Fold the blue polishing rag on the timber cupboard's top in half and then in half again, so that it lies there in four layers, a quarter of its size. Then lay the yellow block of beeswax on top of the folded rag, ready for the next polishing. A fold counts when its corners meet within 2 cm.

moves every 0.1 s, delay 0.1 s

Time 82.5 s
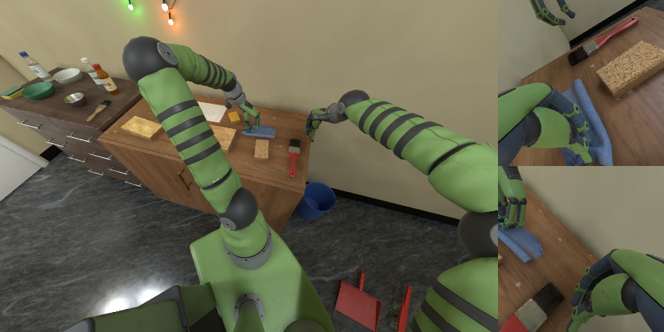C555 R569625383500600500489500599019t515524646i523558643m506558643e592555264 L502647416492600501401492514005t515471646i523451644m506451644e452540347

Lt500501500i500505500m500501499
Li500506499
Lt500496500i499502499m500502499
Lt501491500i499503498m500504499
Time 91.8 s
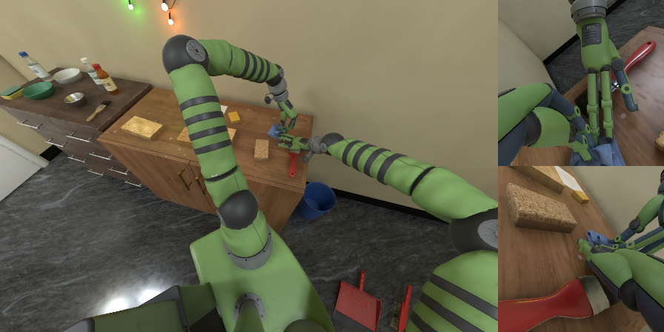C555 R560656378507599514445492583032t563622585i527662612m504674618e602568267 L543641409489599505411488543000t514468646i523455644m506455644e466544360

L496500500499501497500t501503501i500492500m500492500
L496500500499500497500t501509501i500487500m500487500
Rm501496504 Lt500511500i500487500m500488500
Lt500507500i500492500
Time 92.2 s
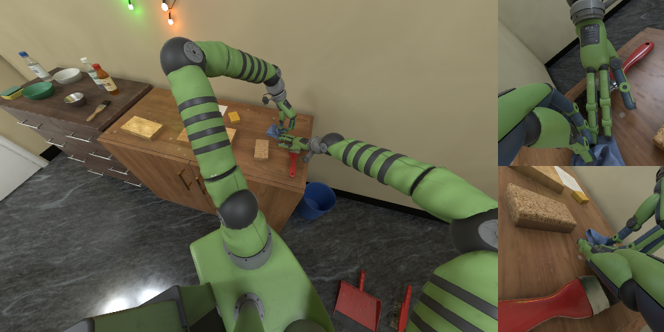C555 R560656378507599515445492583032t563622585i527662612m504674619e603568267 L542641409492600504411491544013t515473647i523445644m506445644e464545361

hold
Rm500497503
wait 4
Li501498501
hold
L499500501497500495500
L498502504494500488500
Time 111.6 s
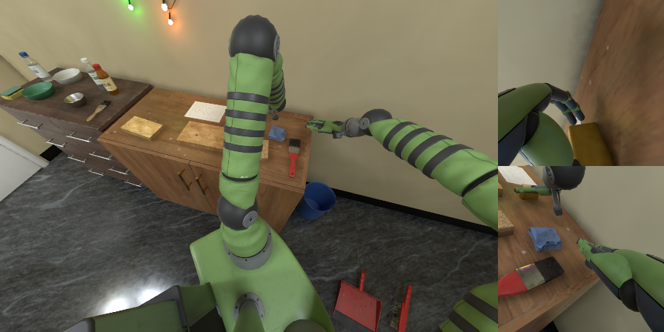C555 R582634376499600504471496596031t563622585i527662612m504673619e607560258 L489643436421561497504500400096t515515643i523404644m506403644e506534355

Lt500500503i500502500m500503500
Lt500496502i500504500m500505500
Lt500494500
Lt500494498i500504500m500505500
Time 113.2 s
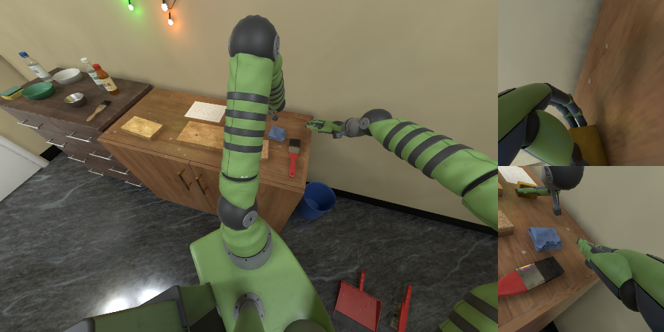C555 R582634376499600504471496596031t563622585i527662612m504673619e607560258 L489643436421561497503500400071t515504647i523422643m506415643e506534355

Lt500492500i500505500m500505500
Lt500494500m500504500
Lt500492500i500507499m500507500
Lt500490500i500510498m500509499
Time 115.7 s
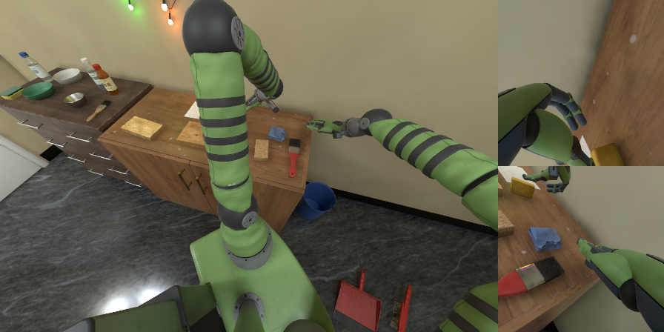C555 R582634376499600504471496596031t563622585i527662612m504673619e607560258 L496630434431571513467485407074t515504644i524415644m506415644e486525339

L495496497492518493500
L494497497491518494500
L495497497491518494500
L495497498492518494500
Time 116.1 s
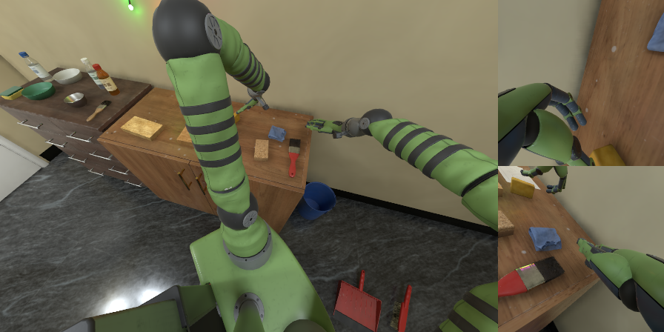C555 R582634376499600504471496596031t563622585i527662612m504673619e607560258 L495630434441579520444479420074t515504644i524415644m506415644e478524333

L494496498493517494500
L494497498493516494500e484503498
L495497498493516494500e482505501
L495498498492516494500e480507504
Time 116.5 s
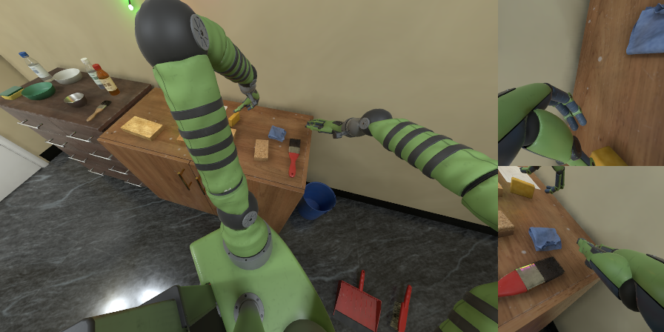C555 R582634376499600504471496596031t563622585i527662612m504673619e607560258 L494629433452585523427476436074t515504644i524415644m506415644e473524330

L494498498492517494500
L494498497492518494500
L494498497491519494500
L493498497491519494500e464520513
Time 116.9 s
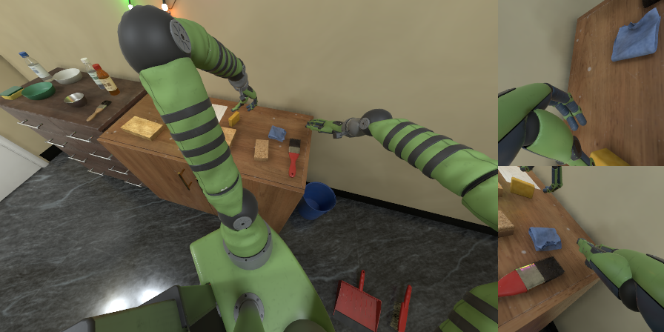C555 R582634376499600504471496596031t563622585i527662612m504673619e607560258 L492629433464590524413477456074t515504644i524415644m506415644e465527332

L493498498491519494500
L493499498491519494500
L493500499491519494500
L493500499491519493500
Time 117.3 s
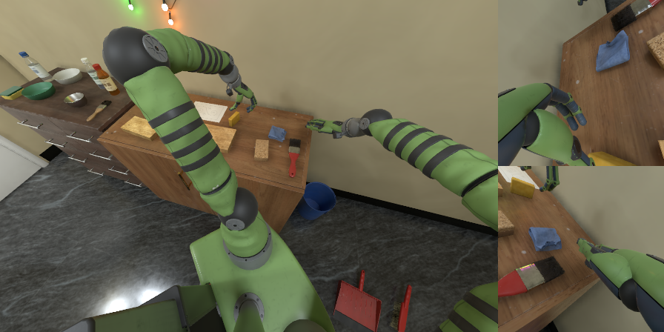C555 R583634376499600504471496596031t563622585i527662612m504673619e607560258 L491629433477595520404481481074t515504644i524415644m506415644e451535336

L493499498491518493500
L493499498491518494500
L494499499491518494500
L494499500491519494500
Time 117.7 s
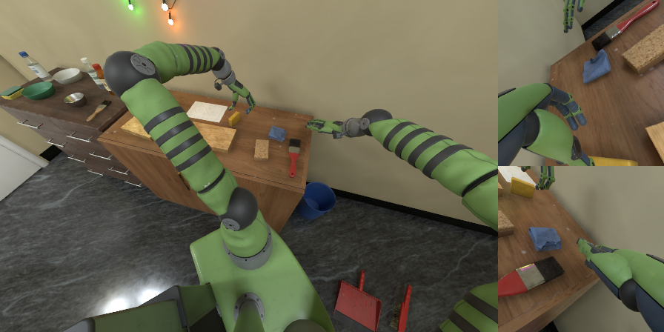C555 R583634376499600504471496596031t563622585i527662612m504673619e608560258 L489630432490599513401489507074t515504644i524415644m506415644e440547344

L494499500492518494500
L494499499493516495500
L495499499494513496500
L497499499495509498500
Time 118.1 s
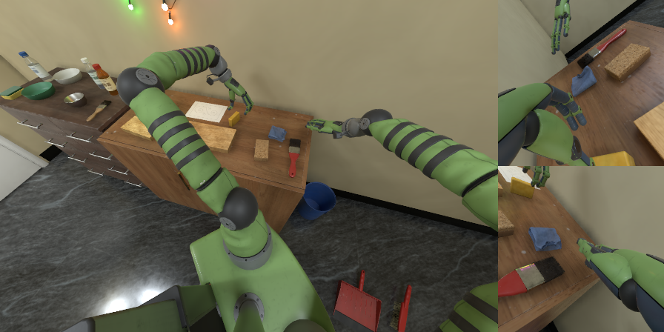C555 R583634376499600504471496596031t563622585i527662612m504673619e608560258 L488630432500600504405498531074t515504644i524415644m506415644e435558353

L498499499497505499500
hold
L499499498500501499500
L499499499500501500500
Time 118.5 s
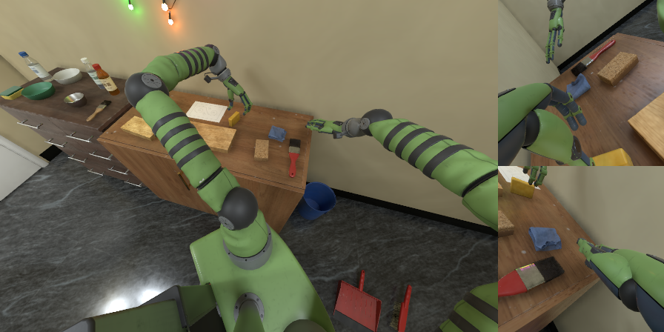C555 R583634376499600504471496596031t563622585i527662612m504673619e608560258 L487630432502600499408502539074t515504644i524415644m506415644e435562357

hold
hold
hold
L500508496500504500500
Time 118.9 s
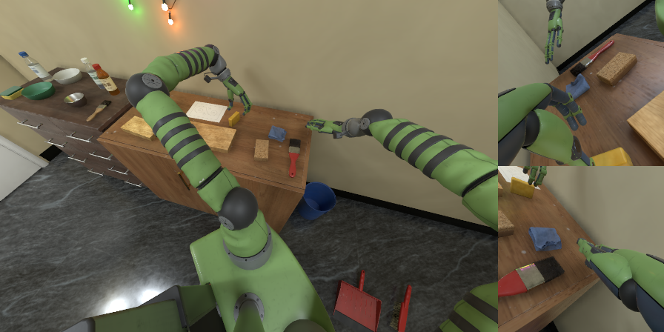C555 R583634376499600504471496596031t563622585i527662612m504673619e608560258 L487630432502600499408502540074t515504644i524415644m506415644e435563357

L500517494500509500500
L501520492500510500500
L503516492500509500500
L506509492
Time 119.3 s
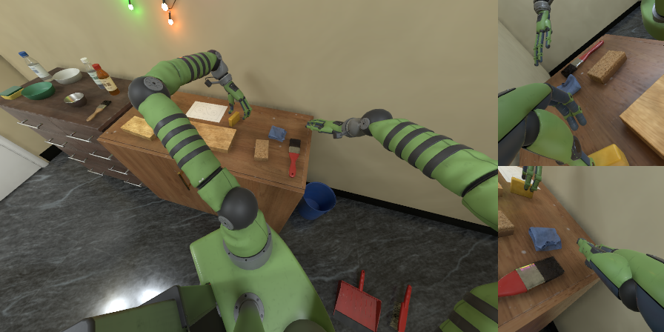C555 R583634376499600504471496596031t563622585i527662612m504673619e608560258 L487636430502600499412502548074t515504644i524415644m506415644e434566359

L508503492
L510499492
L510499493
L508498494e503496499
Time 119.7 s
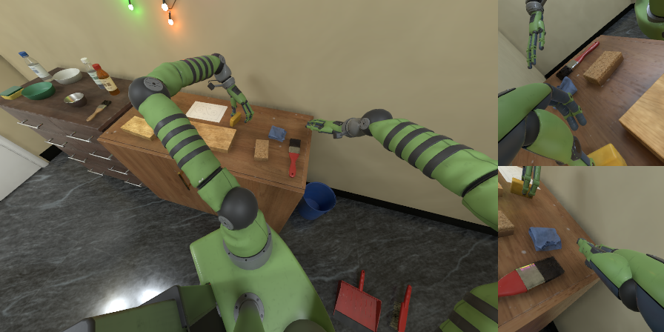C555 R583634376499600504471496596031t563622585i527662612m504673619e608560258 L490638427502600499414502551074t515504644i524415644m506415644e434566359

L506497495e503496499
L500494498e502497499
L495492501e500500501
Le500501501
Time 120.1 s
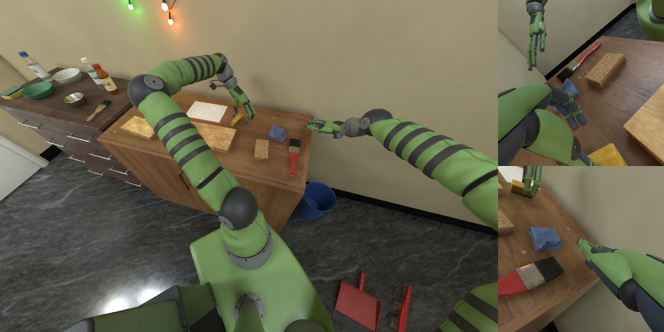C555 R583634376499600504471496596031t563622585i527662612m504673619e607560258 L492637427502600499414502551074t515504644i524415644m506415644e435564358

hold
L499499499
hold
hold
L500506498
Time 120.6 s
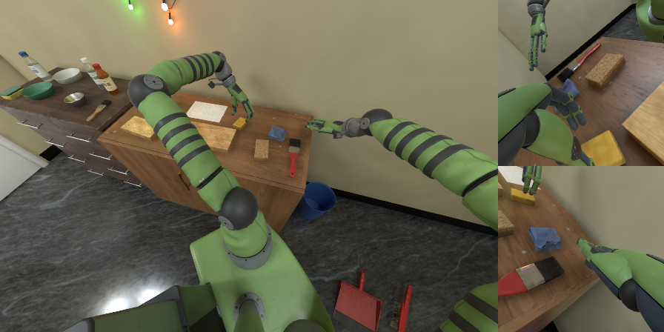C555 R583634376499600504471496596031t563622585i527662612m504673619e607560258 L491636427502600499414502551074t515504644i524415644m506415644e435564358

L501513498
L501517498
L501516498
L500514498
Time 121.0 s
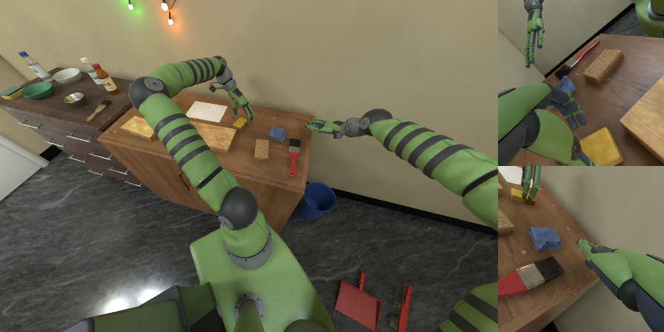C555 R583634376499600504471496596031t563622585i527662612m504673619e607560258 L491641427502600499414502551074t515504644i524415644m506415644e434566359

L500513499
L500508499
hold
hold
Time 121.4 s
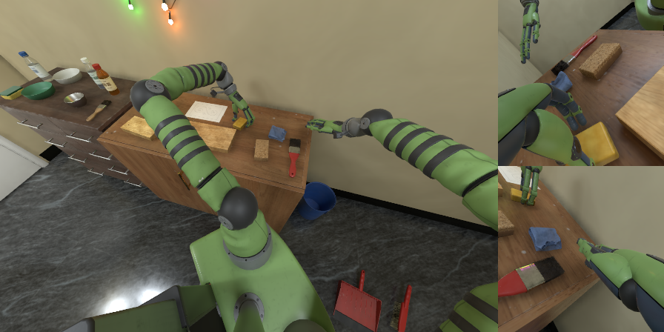C555 R583634376499600504471496596031t563622585i527662612m504673619e608560258 L491645427502600499414502551074t515504644i524415644m506415644e433569360

Lt500497501i500503500m500503500
Lt500495501i500505500m500505500
Li500505500m500505500
Lt500496500i500505500m500505500
Lt500496501i500505500m500505500
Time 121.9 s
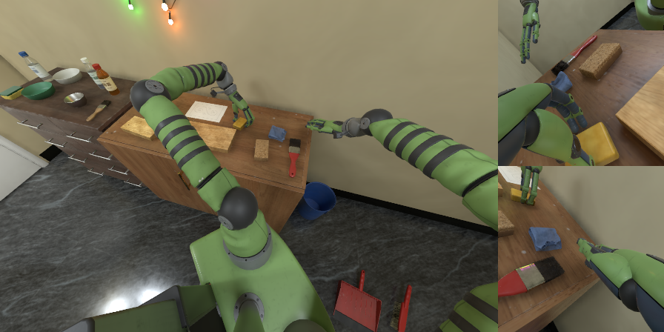C555 R583634376499600504471496596031t563622585i527662612m504673619e607560258 L491645427502600499414502551065t515499645i524420644m506420644e433569360

Lt500495501i500505500m500505500
Lt500495501i500505500m500505500
Li500505500m500505500
Lt500501500i500501500m500501500
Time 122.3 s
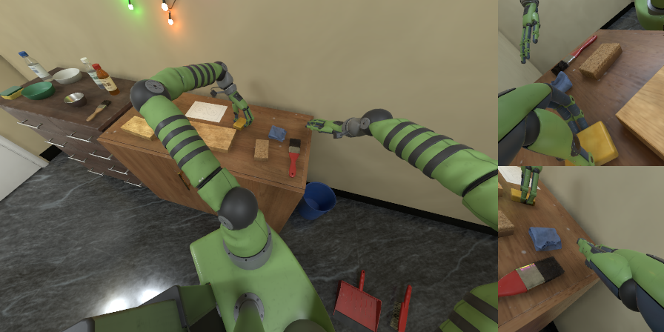C555 R583634376499600504471496596031t563622585i527662612m504673619e607560258 L491645427502600499414502551054t515495646i524426644m506426644e433569360

L499499499t500494501i499504499m500502499
Lt500486502i499508498m500504498
Lt500481502i499511497m500506498
hold
Lt501482502i499512497m500507498
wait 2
L500486499
L502473498
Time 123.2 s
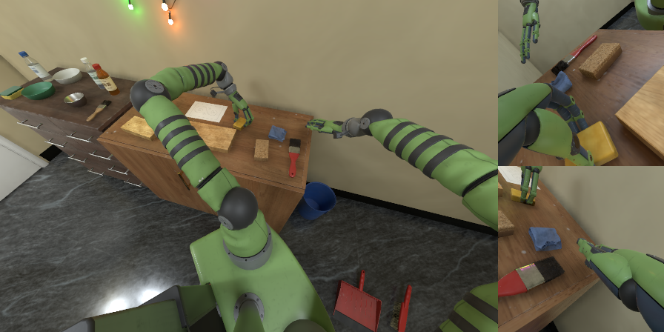C555 R583634376499600504471496596031t563622585i527662612m504673619e608560258 L491645427502600499414502551051t515492646i523427644m506426644e433568360

L511463494500499499500e509480493
L523464489500498499500
L539474484500497500500
L550487480500495500500
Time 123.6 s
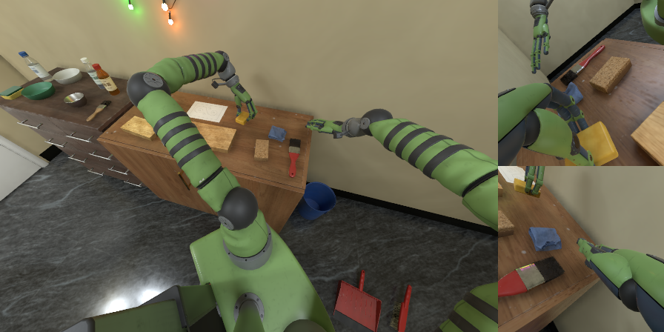C555 R583634376499600504471496596031t563622585i527662612m504673619e608560258 L497633425502600499413503550051t515492646i523427644m506426644e436562357

L557495477500494500500
L558498476500494500500
L558498475500495499500
L557498476500495499500e521486503
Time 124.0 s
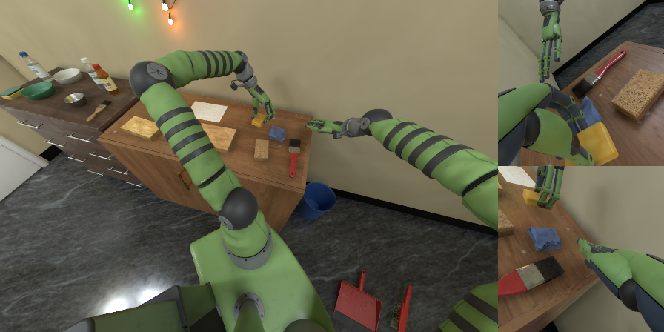C555 R583634376499600504471496596031t563622585i527662612m504673619e607560258 L518631417501600499410502543051t515492646i524427644m506426644e442555357

L554498478500495499500
L549498480501495499500
L534499485501496499500
L520498491
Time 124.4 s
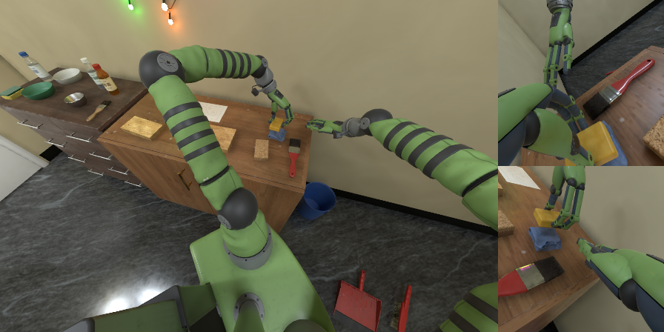C555 R582634376499600504471496596031t563622585i527662612m504673619e607560258 L538631410502600499407502537051t515492646i524427644m506426644e450550358

L508498495
hold
hold
hold
L498508499
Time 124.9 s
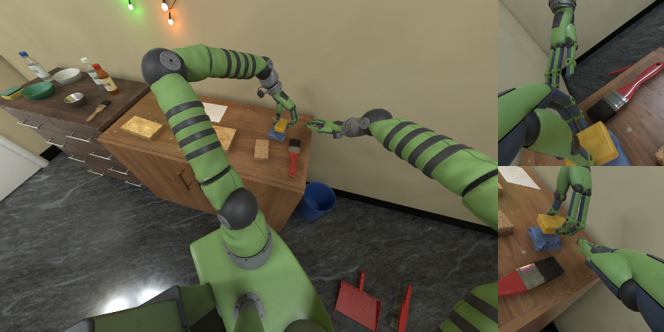C555 R582634376499600504471496596031t563622585i527662612m504673619e607560258 L541631408503600500407503536051t515492646i524427644m506426644e452549358

L497517500t502484501
L498522499
L499519499500500500500
L501515498
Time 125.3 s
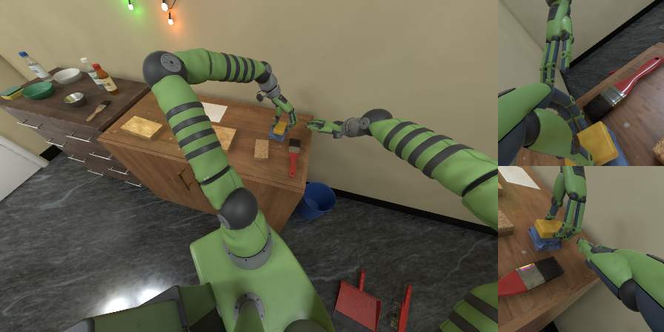C555 R582634376499600504471496596031t563622585i527662612m504673619e607560258 L540636408503600499407503536051t515493646i524427644m506426644e451552360

L501512499
L503510499
L502509499t501488502i499509498m500505499
L502505498t500496501i500503500m500502500
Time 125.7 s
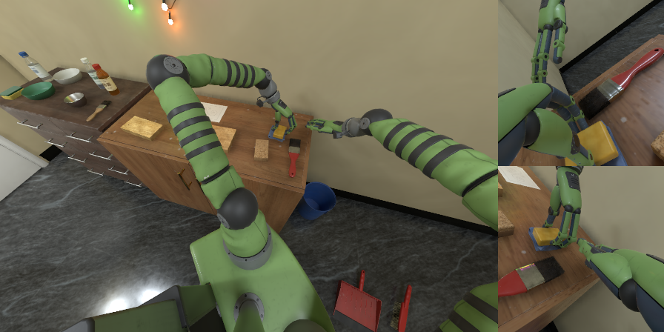C555 R582634376499600504471496596031t563622585i527662612m504673619e607560258 L541642408503600499407503536051t515492646i524427644m506426644e451554363

Lt500501500i500499500m500499500
L500499499t500501500i500499500m500499500
Lt500501500i500498500m500498500
Lt500502500i500497500m500497500
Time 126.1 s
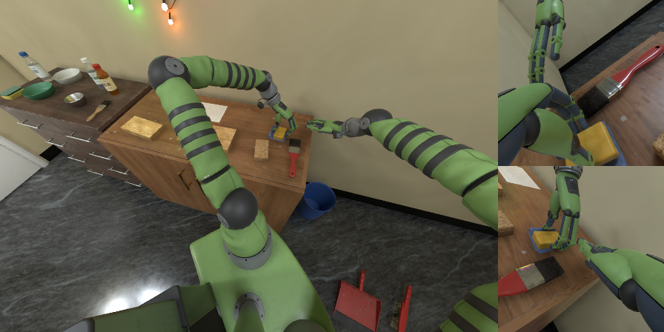C555 R582634376499600504471496596031t563622585i527662612m504673619e607560258 L542644408503600499407503536054t515494646i524426644m506425644e451555363

Lt500506499i500494500m500494500
Lt500505499
Li500496500
hold
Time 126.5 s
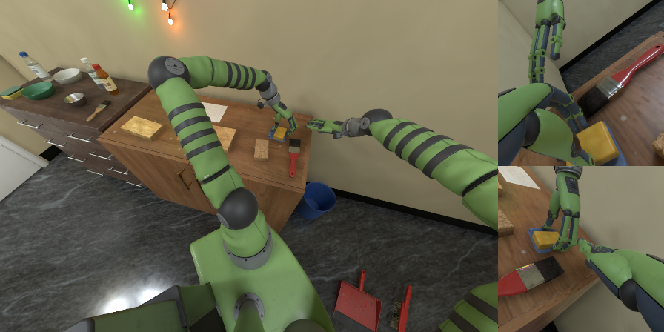C555 R582634376499600504471496596031t563622585i527662612m504673619e607560258 L542644408503600499407503536064t515499645i524420644m506420644e451555363

hold
hold
L500486498
L499472498e504486490
L495458495i499500500
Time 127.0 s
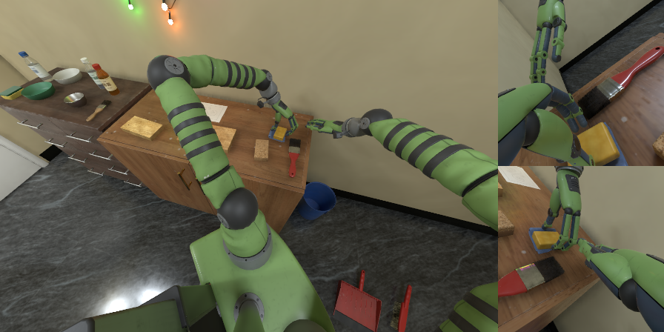C555 R582634376499600504471496596031t563622585i527662612m504673619e607560258 L542641408503600499407503536066t515500645i524419644m506419644e451555363

L489455490
L479459481e481489472
L469465473e466499470
L462469469e460503466
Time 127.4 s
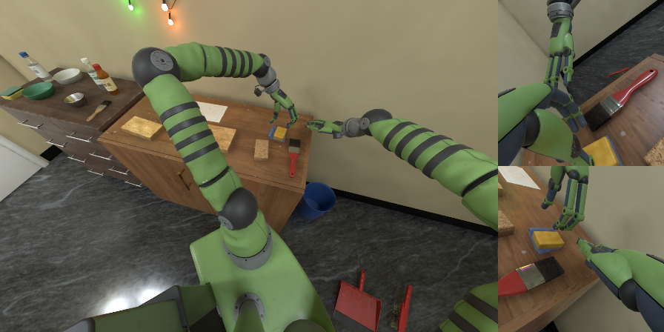C555 R582634376498600504471496596031t563622585i527662612m504673619e607560258 L537626404503600500407503536066t515500645i523419644m506419644e449547354

L461471468
L468478473
L477485481
L488492489
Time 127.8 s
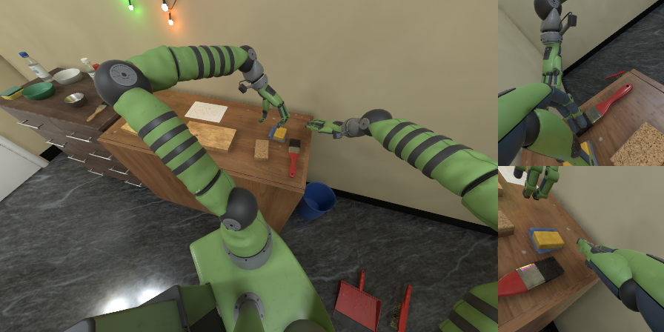C555 R583634376499600504471496596031t563622585i527662612m504673619e608561258 L524617394503600500407503536066t515500645i523419644m506419644e435548341

L495496495
hold
hold
hold
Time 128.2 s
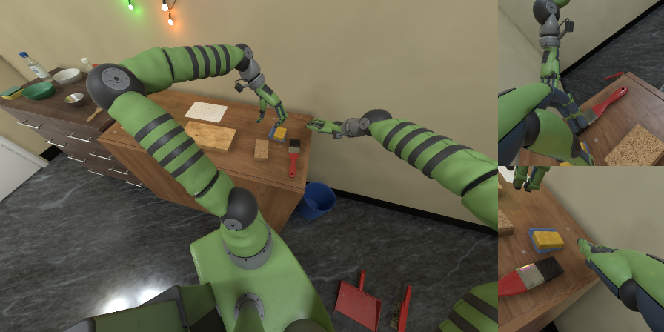C555 R583634376499600504471496596031t563622585i527662612m504673619e607561258 L522615392503600500407503536066t515500645i523419644m506419644e433549338

hold
hold
hold
hold
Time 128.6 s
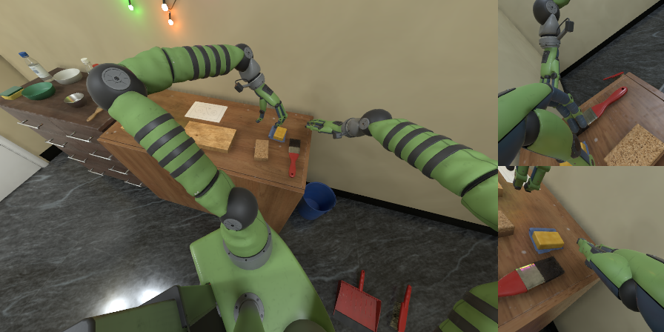C555 R583634376499600504471496596031t563622585i527662612m504673619e607561258 L522615392503600499407503536066t515500645i523419644m506419644e433549338

hold
hold
hold
hold
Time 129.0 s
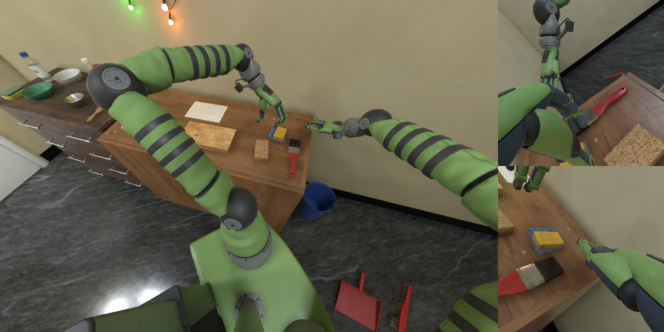C555 R583634376499600504471496596031t563622585i527662612m504673619e607561258 L522615392503600499407503536066t515500645i523419644m506419644e433549338

done
